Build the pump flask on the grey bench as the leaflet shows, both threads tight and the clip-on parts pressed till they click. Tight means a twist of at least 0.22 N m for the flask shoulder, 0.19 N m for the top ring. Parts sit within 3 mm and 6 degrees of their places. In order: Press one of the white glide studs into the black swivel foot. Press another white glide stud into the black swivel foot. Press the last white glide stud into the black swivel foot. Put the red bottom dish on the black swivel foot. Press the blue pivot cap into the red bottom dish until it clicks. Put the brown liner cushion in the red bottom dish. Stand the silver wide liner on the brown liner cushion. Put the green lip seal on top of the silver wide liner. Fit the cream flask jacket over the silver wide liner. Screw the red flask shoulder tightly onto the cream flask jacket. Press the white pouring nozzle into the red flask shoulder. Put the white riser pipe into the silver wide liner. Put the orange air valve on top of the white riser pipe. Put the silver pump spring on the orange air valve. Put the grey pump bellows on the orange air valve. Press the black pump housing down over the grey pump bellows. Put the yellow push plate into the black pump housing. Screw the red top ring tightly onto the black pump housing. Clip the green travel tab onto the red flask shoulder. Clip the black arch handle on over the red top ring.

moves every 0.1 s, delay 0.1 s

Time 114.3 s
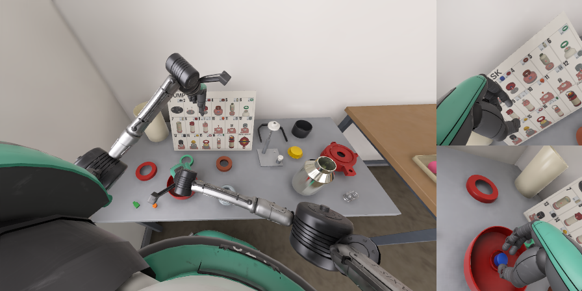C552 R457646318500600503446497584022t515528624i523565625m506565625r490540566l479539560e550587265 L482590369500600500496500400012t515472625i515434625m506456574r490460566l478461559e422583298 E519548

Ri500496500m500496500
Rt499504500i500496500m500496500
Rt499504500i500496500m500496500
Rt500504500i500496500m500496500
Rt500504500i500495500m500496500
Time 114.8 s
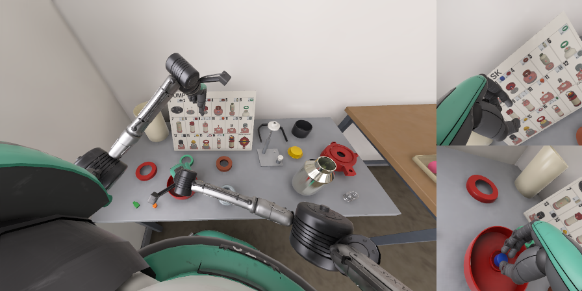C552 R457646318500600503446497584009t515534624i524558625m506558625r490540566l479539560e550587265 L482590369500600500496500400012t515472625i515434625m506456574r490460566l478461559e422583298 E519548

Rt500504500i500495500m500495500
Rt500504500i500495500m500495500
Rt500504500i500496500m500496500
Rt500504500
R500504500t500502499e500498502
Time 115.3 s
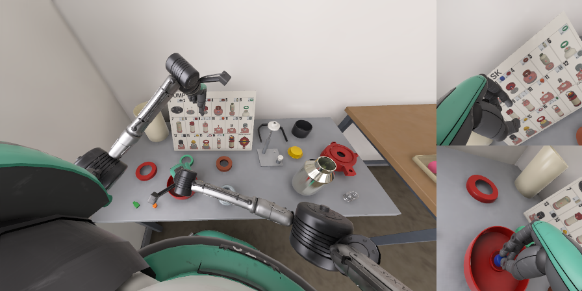C552 R457646318500600503446497584000t515540624i524551626m506551625r490540566l479539560e550587265 L482590369500600500496500400012t515472625i515434625m506456574r490460566l478461559e422583298 E519548

R500508500t501511496i498494497m500494497r500500498l500500498
R500510500t502518493i497490496m499491495r500500497l500500497
R501512500i498492497r500500497
R502512500t502518493r500500497l501500497
Rt503519492i498492496m499493496r500500497
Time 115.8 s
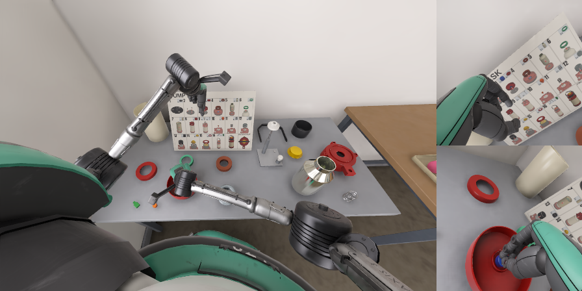C552 R456647318499600504446496584000t514542624i523548625m506548624r490540563l479539557e549587266 L482590370499600501496501400012t515472625i515434625m506456574r490460566l478461559e422583299 E519548

Rt503520492m500492496r500500497l501501498
Rt503520491i497492496l500501498
Rt504521490i497492496m500491495r500501498
R501508501t503522490i497491496r500501498l500501498
R501502501t503524489i497490495
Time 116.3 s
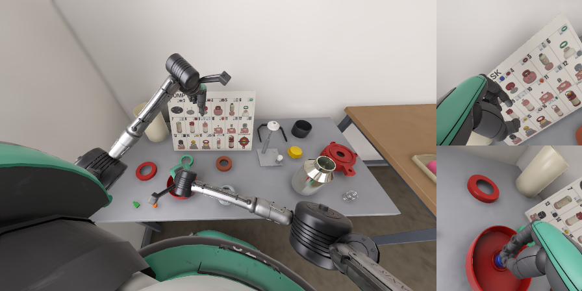C552 R456647318499600503446497584000t515542623i523548624m508548624r490540559l479540554e549587266 L482590369499600501496501400012t515472625i515434625m506456574r490460566l478461559e422583298 E519548

R501491501t503525489i497489495m497491495r500501498
R501477501t503525488m497490494l500501499
R500470500t503526488i498487494l500501499
R500474499m499489494r499501499
R500484499l500500499
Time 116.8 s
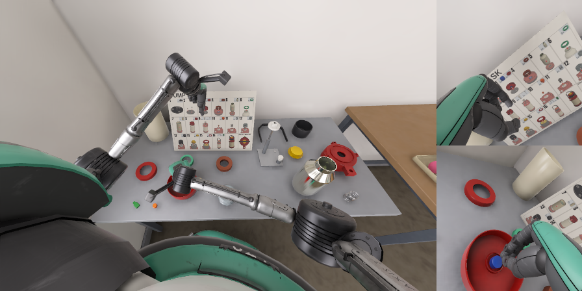C552 R456639318499600503446497584000t514543623i519550625m506548624r490541557l478542552e551586267 L482590369500600500496500400012t515472625i515434625m506456574r490460566l478461559e422583298 E519548

Rr500501499
Rm501490494r500501499
hold
hold
R505500503t505525488 L500493500
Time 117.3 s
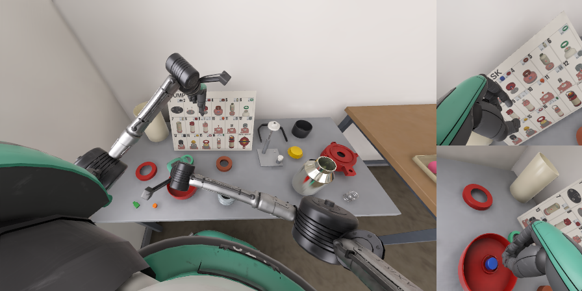C552 R456636318500600503446497584000t513543624i518550625m505548624r490543556l478542551e551585267 L482590369500600500496500400012t515472625i515434625m506456574r490460566l478461559e422583298 E519548

R512500507t504519492i503490496m499494496r500499502l500499501e510496504 L500486500500500499500
R523501514499500500500t502503498i504500499m500505500r500499504l501498506 L500473500
R532501519t501497500i503503500m501506501r500497507l501498505 L500466500
R539502523t500490501i502509500m501511501r500498507l500499503 L500469500
R540501524t500494501i501504500m501505501l500500502 L501478500
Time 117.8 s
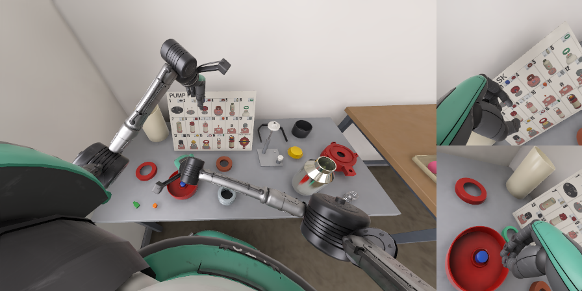C552 R466637324500600502446498584000t515542623i523553625m506553624r490540562l479539556e560583269 L482580369501600501496501400012t515472625i515434625m506456574r490460566l478461559e425579303 E519548

R540501525499500500500t500492501i501508501m500508501 L501489500
R541502525t500497500i500503500m500503500r500501502l500500502
R541502525t500492500i500508500m500507500 L499500500
R541502525499500500500t500498500i500502500m500501500r500500501l500500502e522489503
R541501525t500494500i500506500m500506500l501500501
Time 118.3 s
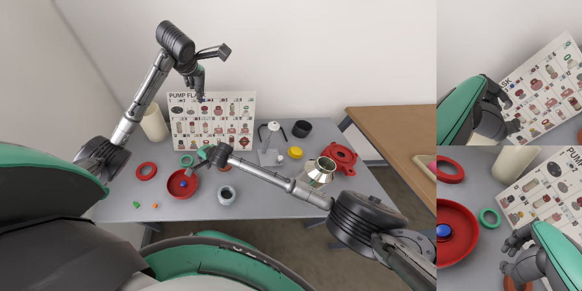C552 R486638336500600501446499584017t515531624i524563625m506563625r490540566l478539558e572580269 L482576369501600500496500400012t515472625i515434625m506456574r490460566l478461559e425578304 E519548

R541502524t500497500i500502500m500502500l501500501
R536505521499500500500t500492500i500507500m500508500
R531508519t501489500i500511500m500511500
R519512512t501485500i500516500m500515500
R508514504t500483500i500517500m500517500
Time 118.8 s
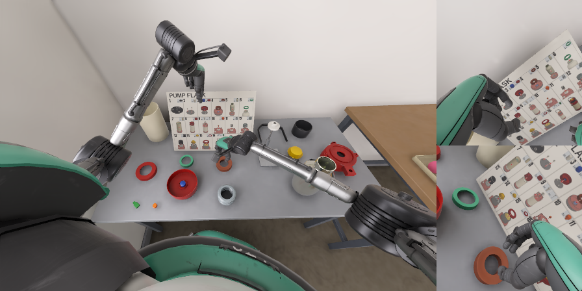C552 R503640347500600500446500584034t515522624i524571625m506572625r490540567l479539559e578577270 L482576369500600500496500400012t515472625i515434625m506456574r490460566l478461559e425578304 E519548

R500510500t500482500i500517500m500517500
Rt500482500i500517500m500517500
Rt500484500i500515500m500515500
hold
hold
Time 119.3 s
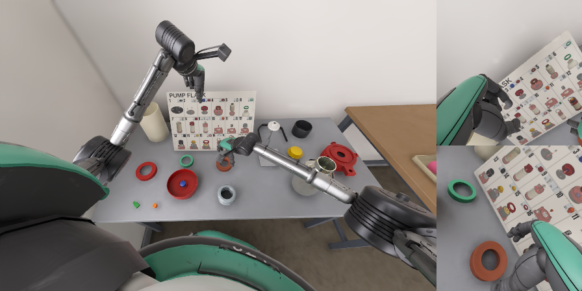C552 R505644348500600500446500584094t515492624i524602625m506601626r490540567l479539559e577577269 L482576369500600500496500400012t515472625i515434625m506456574r490460566l478461559e425578304 E519548

R498506498
R495513497
R494522496
R495526497
R497525498
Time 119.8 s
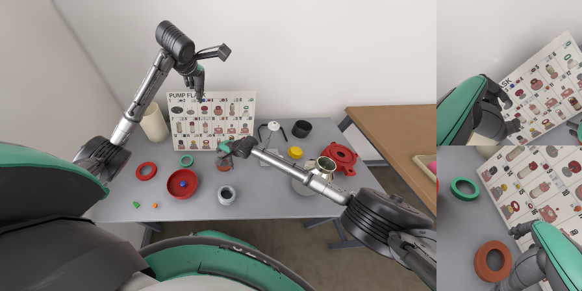C552 R503650347500600500446500584096t515490624i524603625m506603625r490540567l479539559e574580268 L482576369500600500496500400012t515472625i515434625m506456574r490460566l478461559e425578304 E519548

R499519499
R500511499
hold
hold
hold
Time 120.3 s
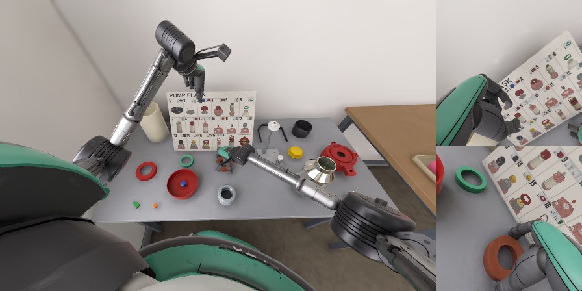C552 R502657347500600500446500584096t515490624i524603625m506603625r490540567l479539559e571582268 L482576369500600500496500400012t515472625i515434625m506456574r490460566l478461559e425578304 E519548

Rt500507501i500493501m500495500
Rt500513501i500488501m500489500
Ri500489500m500488500
Rt500503500i500501500m500499500r500500499
Rt500513501i499496501m500495500r500500497l500500498
Rt501529498i499486500m500488499
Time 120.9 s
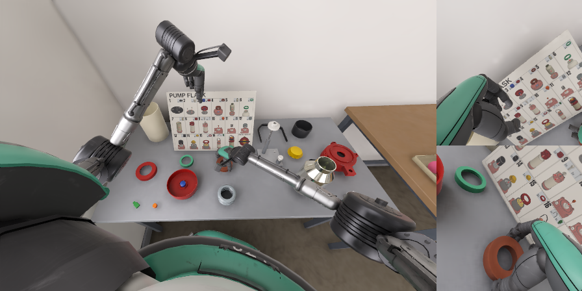C552 R502657347500600500446500584075t515503625i524594626m506593626r490540565l479539559e571582268 L482576369500600500496500400012t515472625i515434625m506456574r490460566l478461559e425578304 E519548

Rt502535496i499481500m500483498r500500497l501500497
Rr500500497
Rt502532495i499481499m499483498r500500497l501501498
Rt502527496i499483499m499485498r500500497l500500498
Rt501521498i499488500m500490499r500500497l500500498
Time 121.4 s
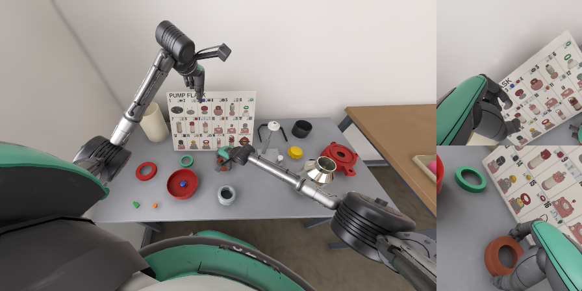C552 R502657347500600500446500584064t515509625i524589626m506588625r490540561l479540555e571582268 L482576369500600500496500400012t515472625i515434625m506456574r490460566l478461559e425578304 E519548

Rt500513499i499493500m500495500l500500498
Rt500507499i499496500m500498500r500501497l500501498
R500499500t500501500i500499500m500501500l500501498
R500494500t500499500i500500499
R500488500t500498500m500501500r499502500l500501500e506495503
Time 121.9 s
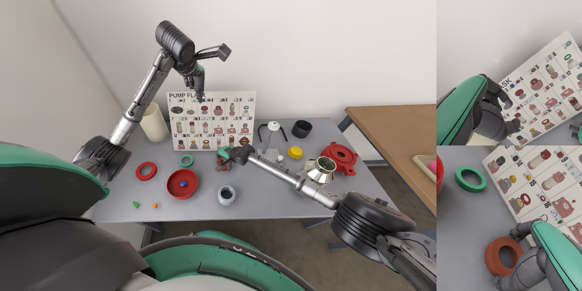C552 R502656347500600500446500584067t515507625i524590625m506589625r490541557l479541552e572581268 L482576369500600500496500400012t515472625i515434625m506456574r490460566l478461559e425578304 E519548

R500484500t500501500i500498500m500498500r499501502l500500502e508494503
R500484500m500499500r500500503e507495503
R500489500t500501500i500498501r500499503l501499503e504497501
R500495500i500499500r500500503l501499503
Rr500500503
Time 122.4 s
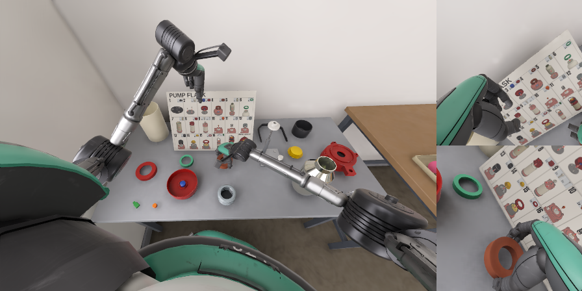C552 R502650347500600500446500584070t515505625i524590626m506590625r490541561l479540555e574579269 L482575369501600500496500400012t515472625i515434625m506456574r490460566l478461559e425578304 E519548

Rt501505500i500498500
Rr500500499
R498497499501500499500t500503500r500500499
R494492497 L500499499499500501500
R486485491501500498500t500502500r500500501
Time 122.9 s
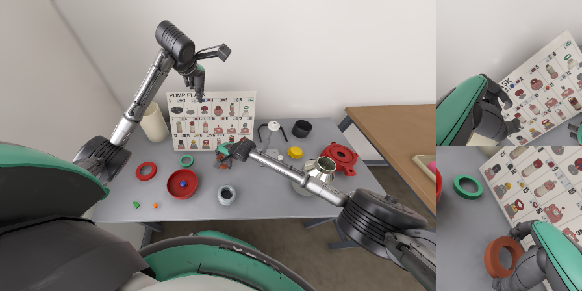C552 R501649346501600501446500584070t515505625i524590625m506590625r490541562l479540556e574579269 L482576369500600500496500400012t515472625i515434625m506456574r490460566l478461559e425578304 E519548

R476477485501500497500t500502500i499498500
R465473479502500496500t500502500r500500501l500500501
R457475475502500496500t500502500r500500501
R452481471t500502500i500499500
R451488470r500500501l500499501e473504504
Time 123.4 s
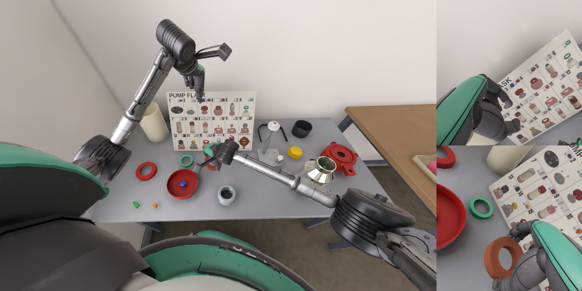C552 R487639337506600503446500584071t515504624i524590625m506590625r490541563l479540557e571580269 L482575369500600499496499400012t515472625i515434625m506456574r490460566l478461559e426578305 E519548

R450495469t500502500m500499500e470505502
R450500469e466506500
R451503470r500500501e464507497 L500500500
R455504472e465506496
R465507479e472504495
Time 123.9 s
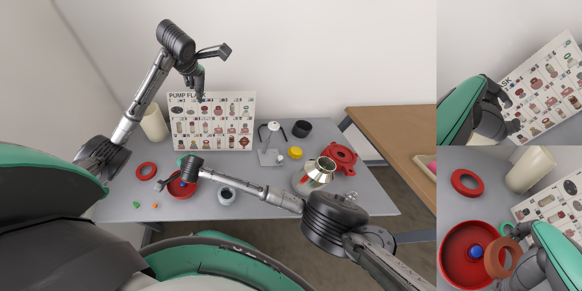C552 R461638321506600503446501584072t515503624i524590625m506590625r490541565l478539558e552583269 L482575369500600499496499400012t515472625i515434625m506456574r490460566l478461559e426578304 E519548

R481511488e483504496
R494511496
R500507499500500500500
hold
hold
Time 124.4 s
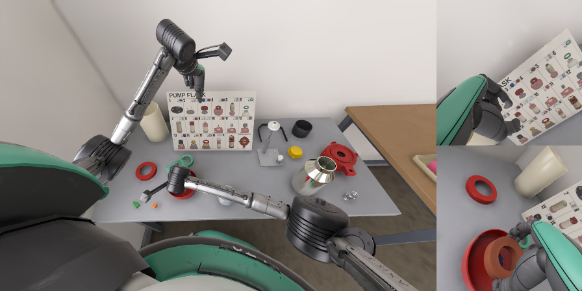C552 R456642318506600503446501584072t515503624i524590625m506590625r490541565l478539558e547585268 L482575369500600499496499400012t515472625i515434625m506456574r490460566l478461559e426578304 E519548

hold
R500503500501500500500
R500507501
R500511501501500500500
R500511500e497506493
R501512499e496508490
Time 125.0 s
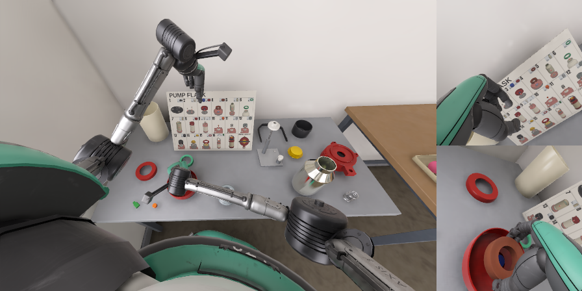C552 R456645318506600504446500584072t515503624i524590625m506590625r490541565l478539558e547586266 L482575369500600499496499400012t515472625i515434625m506456574r490460566l478461559e426578304 E519548

R501512499e496508490
R501512500
R500510500
hold
hold
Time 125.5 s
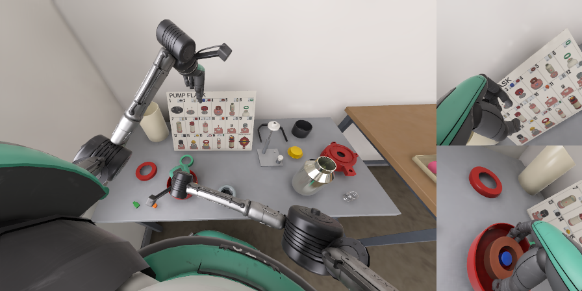C552 R456650318506600505446500584072t515503624i524590625m506590625r490541565l478539558e545588263 L482576369500600499496499400012t515472625i515434625m506456574r490460566l478461559e426578304 E519548

hold
Rt500501500i500499500m500499500
Rt500499500i500499500m500499500
Ri500501500m500501500
Rt500498500i500502500m500502500
Rt500498500i500503500m500503500
Rt500497500i500503500m500504500
Rt500496500i500504500m500506500l500500501
Rt500498500m500506500r500500501
Rm500506499
Rm501505499
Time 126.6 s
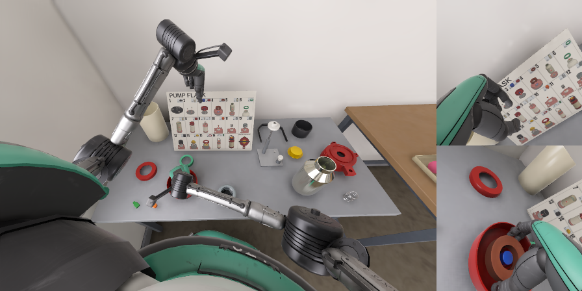C552 R456650318506600505446499584083t514498624i524596625m506595626r490541565l478539559e545588263 L482575369500600500496499400012t515472625i515434625m506456574r490460566l478461559e426578305 E519548

hold
hold
R500496501m500502500
R500491500
R500483500
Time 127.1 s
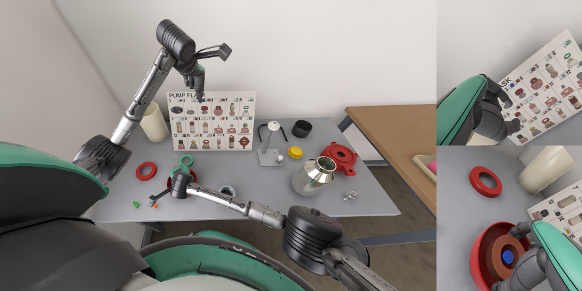C552 R456649318506600505446499584084t514498624i524596625m507598625r490541566l478539559e546588264 L482575369500600500496499400012t515472625i515434625m506456574r490460566l478461559e426578305 E519548

R500475500m500498500
R500472500m500497500
R500477500
R500486500
R499494500
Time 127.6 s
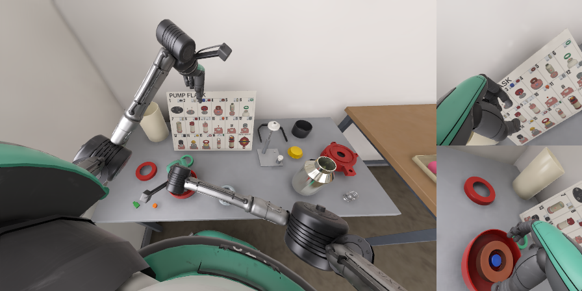C552 R456639318506600505446499584084t514498624i524596625m507596625r490541566l478539559e547587265 L482575369500600500496499400012t515472625i515434625m506456574r490460566l478461559e426578304 E519548

hold
hold
hold
R506496499
R514492500i500499500
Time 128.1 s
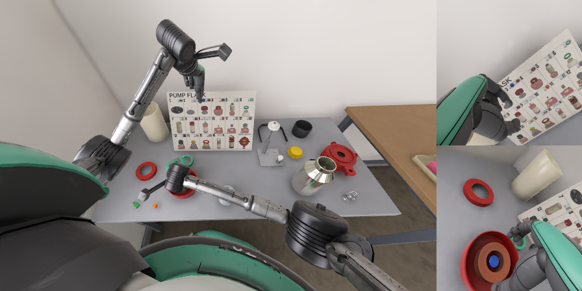C552 R457637318506600505446500584083t514498624i524596625m507596625r490541566l478539559e548587265 L482575369500600499496499400012t515472625i515434625m506456574r490460566l478461559e426578304 E519548

R527486500500499500500
R539481500500498501500m500499500e541497502
R548476500500497501500
R553474500499497501500t501501500
R555474500499496500500
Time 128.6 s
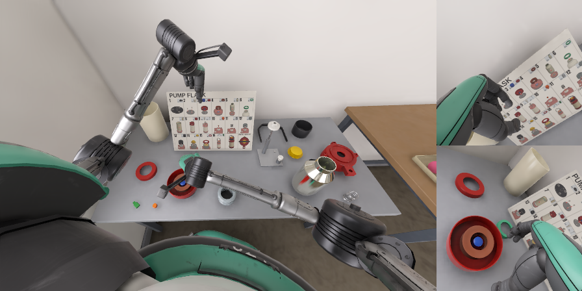C552 R473629318505600505443498582083t514498624i524595625m507596625r490541566l478539559e562586266 L482575369500600499496499400012t515472625i515434625m506456574r490460566l478461559e426578304 E519548

R556476500499496500500
R556478500499497500500
R557479500498497500500e549482486
R558481500498497500500e548479483
R558482500499497500500e547477479
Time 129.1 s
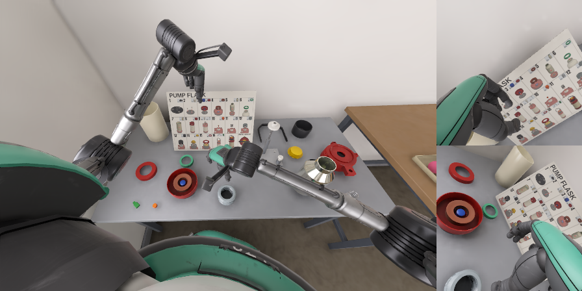C552 R500618318504600504439499579082t515499624i524595625m507595625r490541566l478539559e588580260 L482575369500600499496499400012t515472625i515434625m506456574r490460566l478461559e426578304 E519548

R558484499499497500500
R558485499499496500500
R559485500499496501500
R559485500499497501500
R559485500499497500500
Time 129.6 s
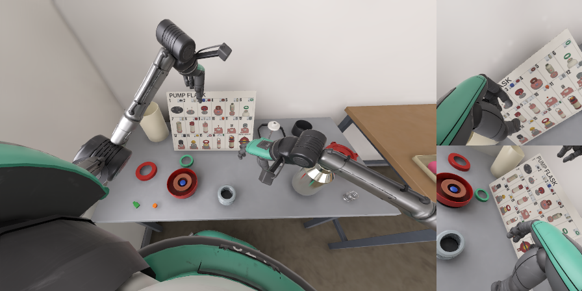C552 R532610318502600503434499575082t515499624i524595625m507595625r490541566l478539559e612566244 L482575369500600499496499400012t515472625i515434625m506456574r490460566l478461559e426578304 E519548

R558485500499497500500
R558485500499497500500
R558485499499497501500i500499500m500499500
R558485499499497501500
R558485499499497500500
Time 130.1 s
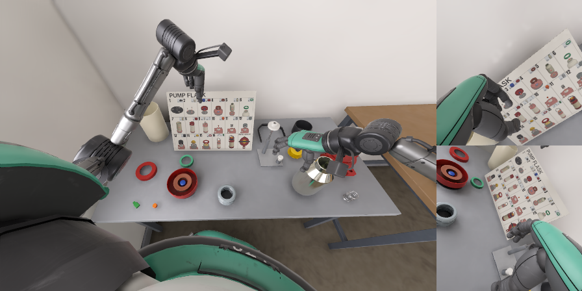C552 R561602318501600502430499572081t515499624i524595625m507595625r490541566l478539559e622554229 L482575369500600499496499400012t515472625i515434625m506456574r490460566l478461559e426578304 E519548

R558486500498497500500
R557486499498497500500
R553489499499497501500
R547495499499497500500
R530505500499498500500
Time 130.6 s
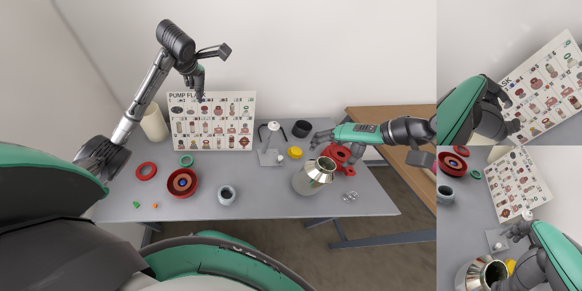C552 R586597318500600501427499568081t515499624i524594625m507595625r490541566l478539559e625549223 L482575369500600499496499400012t515472625i515434625m506456574r490460566l478461559e426578304 E519548

R513511500
R501510500
hold
hold
hold
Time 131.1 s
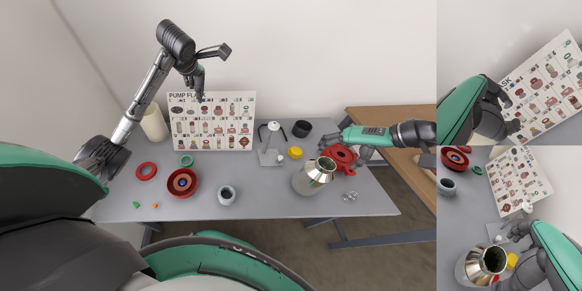C552 R591600319500600500426500567081t515499624i524594625m507595625r490541566l478539559e625549222 L482575369500600499496499400012t515472625i515434625m506456574r490460566l478461559e426578304 E519548

R499506501e500499502
R497514502t500501500i500499500m500499500
R496523502
R497527501t500502500i500498500
R498525500i500499500m500499500
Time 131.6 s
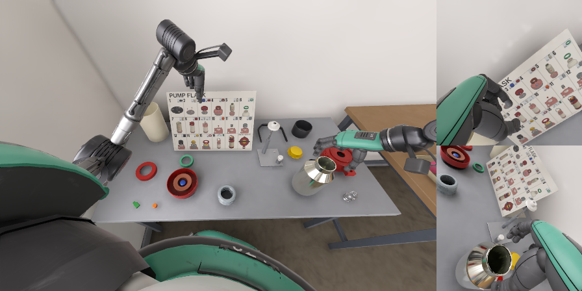C552 R590608319500600500426500567079t515500624i524593625m507594625r490541566l478539559e624551223 L482576369500600499496499400012t515472625i515434625m506456574r490460566l478461559e426578304 E519548

R500519500
R500511500
hold
hold
Rt500504500i500496500m500497500
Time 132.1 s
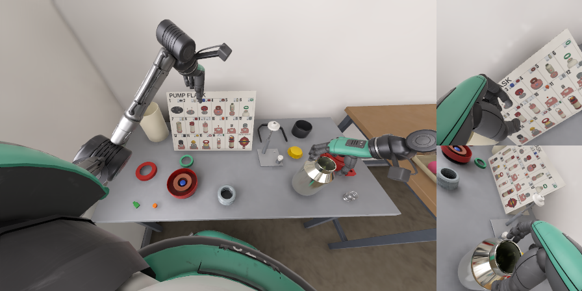C552 R590613319500600500426500567077t515501624i524593625m506593625r490541566l478539559e623553223 L482575369500600499496499400012t515472625i515434625m506456574r490460566l478461559e426578304 E519548

Rt500506500i500494500m500495500
Rt500506500i500494500m500495500
Rt500506500i500494500m500495500
Rt500505500i500494500m500495500
Rt500505500i500494500m500495500
Rt500505500i500495500m500495500
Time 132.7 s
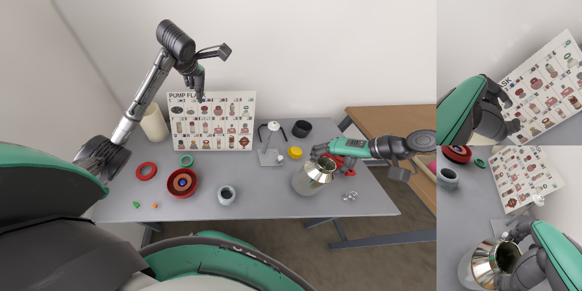C552 R590613319500600500426500567060t515509624i524583625m506586625r490541566l478539559e623553223 L482576369500600499496499400012t515472625i515434625m506456574r490460566l478461559e426578304 E519548

Rt499500500i500500501m500495500
Rm500495500
Rt500506500i499497500m500498500
Rt501520498i499490499m500493499r500500498l501501499
Rt502532494i499484498m500487497r500500497l501501497
Rt503535492i499482497m499484496
Rt503535491i498481496m499482495r500500497l501500498
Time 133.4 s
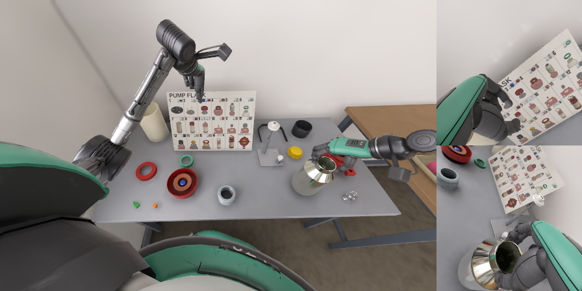C552 R590613319500600500426500567052t515514624i524580626m506580625r490541563l479540557e623553223 L482575369500600500496499400012t515472625i515434625m506456574r490460566l478461559e426578305 E519548

R500496500t503535491i498481496r500500497l500500498
R500491500l500500498
R500485500r500500497l500500498
R499482500
R499484500r500501497l500501498
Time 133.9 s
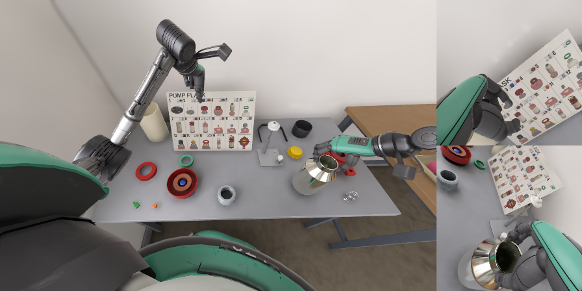C552 R590609319500600500426500567051t515514625i524580625m506580625r490541559l479540554e624552223 L482576369500600499496499400012t515472625i515434625m506456574r490460566l478461559e426578304 E519548

R500490500
hold
Rr499501499l500501499
hold
R498498499 L499499500
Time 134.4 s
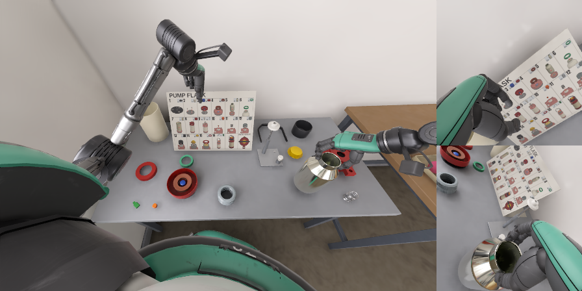C552 R590607319500600500426500567051t515514625i524580625m506580625r490542557l478542552e624551223 L482576369500600499496499400012t515472625i515434625m506456574r490460566l478461559e426578304 E519548

R494496500 L496497501
R487493500 L491493502
R474488500 L482487505
R462483500 L474481508e486489503
R452480500 L466476511
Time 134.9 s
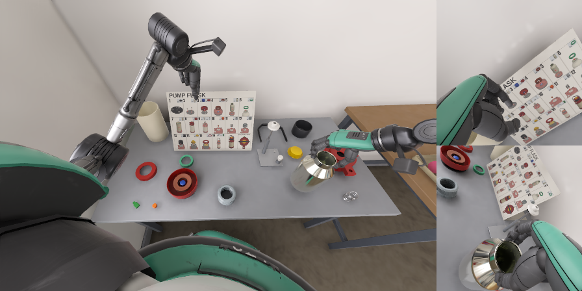C552 R583604319500600500426500567051t515513625i524580625m506580625r490542557l478542551e624551224 L477572371500600500496500400012t515472625i515434625m506456574r490460566l478461559e424576305 E519548

R447479500e498501516 L462473513
R445480501e496502521 L464473512
R445482501e494505525 L469477510
R444486500e491508528 L478483507501500500500
R444489500e489510530 L486490505
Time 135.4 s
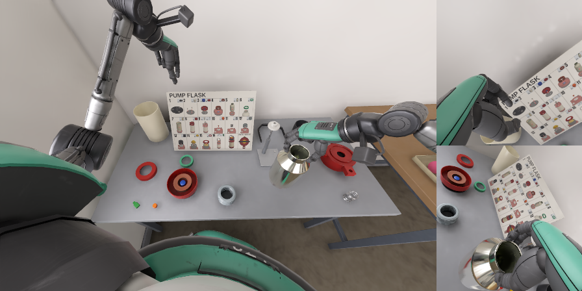C552 R557595319501600500426501567051t515514625i524580625m506580625r490542557l478542551e622553233 L461560376500600499496499400012t515472625i515434625m506456574r490460566l478461559e417569306 E519548

R443491500501500501500e485510533 L494495502
R443494500
R442496500
R442498500
R442498500
